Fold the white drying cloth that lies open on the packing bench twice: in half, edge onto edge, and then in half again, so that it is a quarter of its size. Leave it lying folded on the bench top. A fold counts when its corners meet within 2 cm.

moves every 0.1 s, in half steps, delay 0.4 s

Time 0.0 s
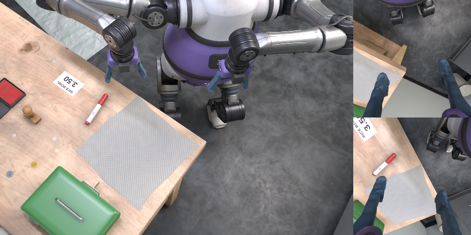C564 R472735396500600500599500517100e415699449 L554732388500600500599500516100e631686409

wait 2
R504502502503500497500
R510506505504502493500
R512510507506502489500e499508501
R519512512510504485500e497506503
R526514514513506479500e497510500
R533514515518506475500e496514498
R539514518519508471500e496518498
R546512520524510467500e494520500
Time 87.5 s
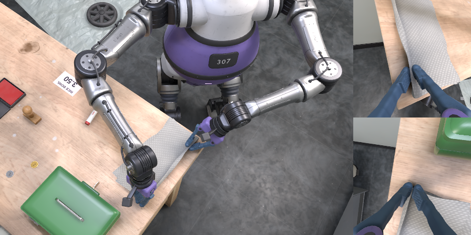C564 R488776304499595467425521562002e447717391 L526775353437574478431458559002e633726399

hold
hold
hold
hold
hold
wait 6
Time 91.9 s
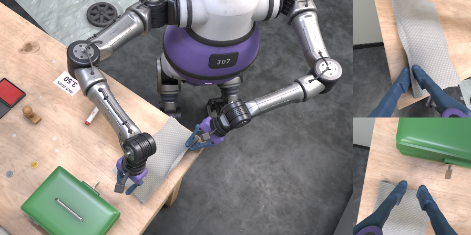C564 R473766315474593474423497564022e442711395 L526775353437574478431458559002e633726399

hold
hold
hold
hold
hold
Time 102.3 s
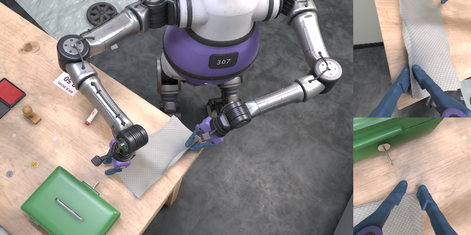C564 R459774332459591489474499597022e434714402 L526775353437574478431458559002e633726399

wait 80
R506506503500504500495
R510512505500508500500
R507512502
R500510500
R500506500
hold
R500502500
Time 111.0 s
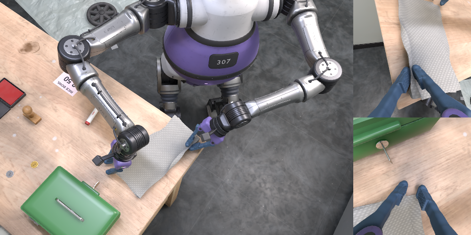C564 R460775333459591490476499597017e435715401 L526775353437574478431458559002e633726399

hold
hold
R500504500
R500506500
R500508500
R500510500500500500500
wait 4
R500510500500500500496
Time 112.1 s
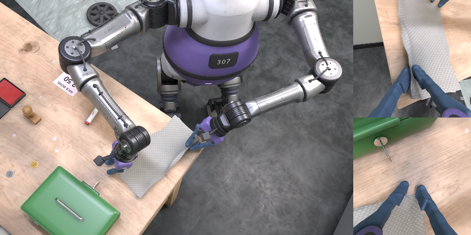C564 R460776333459591490477500597017e435715401 L526775353437574478431458559002e633726399

R499510501
R498508504500500500493
R498510504501504499500
R497510506501506499500
R496510507500510500500
R496510507500516500500
R496510504500522500497
R496510507501528501495
R497508506501528501500
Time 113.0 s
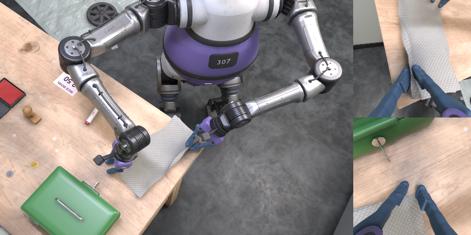C564 R460776333459591491479500598017e434715401 L526775353437574478431458559002e633726399

R496508504501526499500
R497510506500526500500
R497510506501528501500
R497510503503518500500
R497510503500506500500
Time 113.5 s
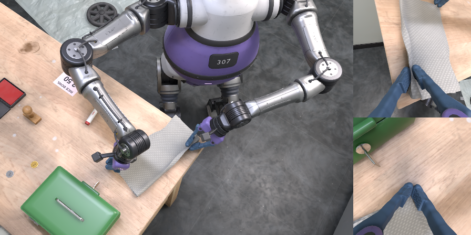C564 R459777335457590500500500600000e436716399 L526775353437574478431458559002e633726399

hold
hold
hold
hold
hold
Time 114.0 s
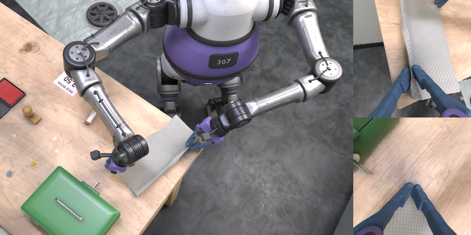C564 R459777336458591507518500598000e438717398 L526775353437574478431458559002e633726399

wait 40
L500498497500500500524
L500496497
L500494497
L501494499501498501500
L504496496
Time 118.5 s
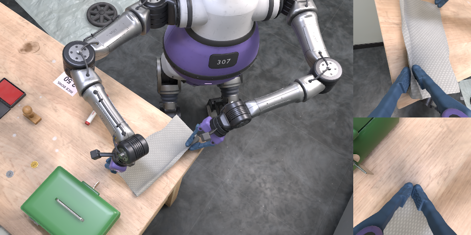C564 R459777336458591507518501598000e438717398 L526775353437574478431458559002e633726399

L503496494
L507496490
L513496488
L513494488
R499508501 L512486489
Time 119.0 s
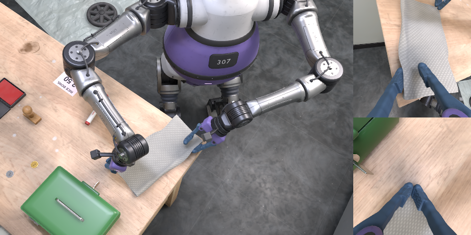C564 R459777336458591507518501598000e438717398 L527773353436574478431457558026e634726399

R499500501 L510464490
R499490501503496500540 L506446495499500499512
R501478499503480497540 L497454508492500497500
R507472496502460493540 L485472528483498494500
R513474493502446490540 L469486551478496491500
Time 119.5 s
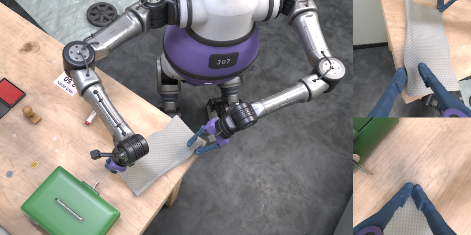C564 R459777336458591507518501598000e438717398 L530771350436574478431457558026e636726400

R514478492503440489527e481488521 L452494575475496491500
R517482492505440490500 L451498582475498491500
R519482494503440492500 L455500578475498491500
R516484493502444490500 L458502572473496492500
R516484493502448490500 L458504569473496492500
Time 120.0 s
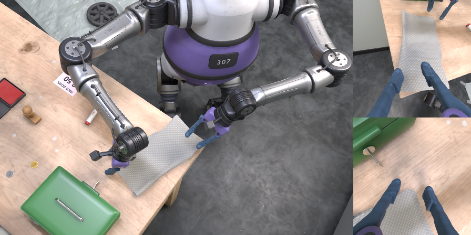C564 R461771335462592498491498600057e435715401 L527761355440574469428467561038e635715400

R516486493503450492500 L461506567475496491500
R516488496503454492500 L464508561478498491500
R509494497502472496500 L478504537486498497500e454490507
Le484492504
L500500500500500500500
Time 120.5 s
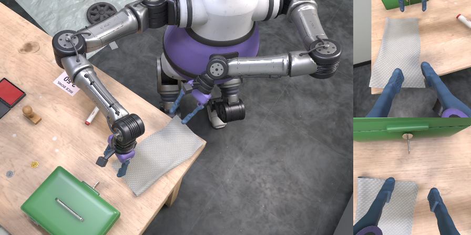C564 R465766333476596483440499580070e430714406 L515761377447568449424489564038e622705401

hold
hold
hold
R536500515506524492500
R573502531508548485500e525488474
